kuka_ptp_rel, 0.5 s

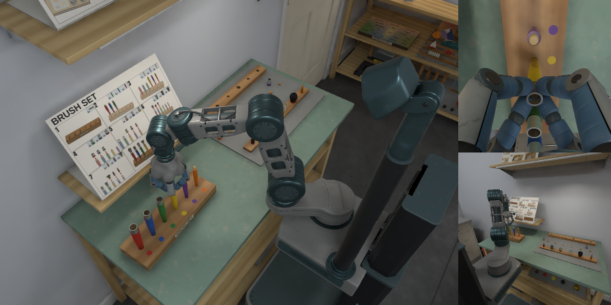R joints -35 2 10 101 0 68 -105, 499 295 174, 0 0 -100, -74 67 0, 12, tips 0 -15 156, 15 0 156, 0 15 156, -15 0 156. Torso joints 593. Base. Camera -86 751 1184, 39 -52 -76, -80 -60 0

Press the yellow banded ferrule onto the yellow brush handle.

PTP_REL {A1 0.00, A2 -0.04, A3 0.32, A4 0.47, A5 -0.01, A6 -0.78, A7 0.05}
GRIP(16.0)
SET_thumb({thumb_x 0.0, thumb_y -24.1, thumb_z 13.0})
SET_index({index_x 35.3, index_y 0.0, index_z 22.1})
SET_middle({middle_x 0.0, middle_y 35.7, middle_z 23.0})
SET_ring({ring_x -35.5, ring_y 0.0, ring_z 23.2})
